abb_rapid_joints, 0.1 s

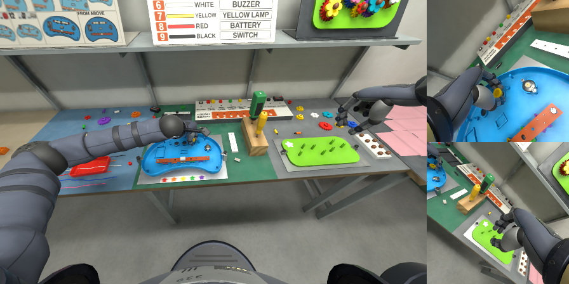R joints 119 91 -90 124 93 -79 21, 419 -360 266, 0 0 -100, 97 25 0, 17, tips 15 31 125, 23 63 125, 6 63 125, -10 40 66, -21 39 59. L joints 71 38 -83 109 37 -71 66, 566 90 44, 7 -1 -100, -98 18 -7, 16, tips 15 -30 124, 24 -59 125, 7 -62 125, -10 -41 65, -21 -39 58. Torso joints 604. Base. Head 0 49. Camera 128 0 532, 66 0 -75, 0 -100 0
T_ROB_R: MoveAbsJ [119.0,90.6,-90.3,124.1,93.2,-78.9,21.0], vmax, fine, tool0;
T_ROB_R: g_MoveTo 16.9;
T_ROB_R: Set_thumb [15.2,30.8,124.8];
T_ROB_R: Set_index [23.3,62.9,125.2];
T_ROB_R: Set_middle [6.1,62.5,125.4];
T_ROB_R: Set_ring [-9.5,40.0,65.7];
T_ROB_R: Set_little [-21.0,39.3,59.4];
T_ROB_L: MoveAbsJ [70.7,37.8,-83.0,108.7,37.2,-70.7,66.1], vmax, fine, tool0;
T_ROB_L: g_MoveTo 15.5;
T_ROB_L: Set_thumb [15.1,-29.7,124.5];
T_ROB_L: Set_index [23.6,-58.7,124.8];
T_ROB_L: Set_middle [6.5,-61.8,125.3];
T_ROB_L: Set_ring [-9.7,-40.6,64.6];
T_ROB_L: Set_little [-21.4,-38.9,58.0];
Set_torso [603.8];
Set_base [0.0,0.0,0.0];
Set_head [0.0,48.8];

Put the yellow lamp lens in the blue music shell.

T_ROB_R: g_MoveTo 17.0;
T_ROB_R: Set_thumb [15.1,30.6,124.8];
T_ROB_R: Set_index [22.8,62.5,124.5];
T_ROB_R: Set_middle [6.1,62.7,125.5];
T_ROB_R: Set_ring [-9.6,39.9,65.6];
T_ROB_R: Set_little [-20.8,39.4,59.1];
T_ROB_L: MoveAbsJ [70.6,37.7,-83.1,108.5,37.1,-70.6,66.1], vmax, fine, tool0;
T_ROB_L: g_MoveTo 14.3;
T_ROB_L: Set_thumb [14.6,-29.8,124.3];
T_ROB_L: Set_index [23.5,-58.7,124.8];
T_ROB_L: Set_middle [6.5,-60.6,124.4];
T_ROB_L: Set_ring [-9.7,-40.6,64.8];
T_ROB_L: Set_little [-21.2,-38.9,58.0];
Set_head [0.1,48.6];
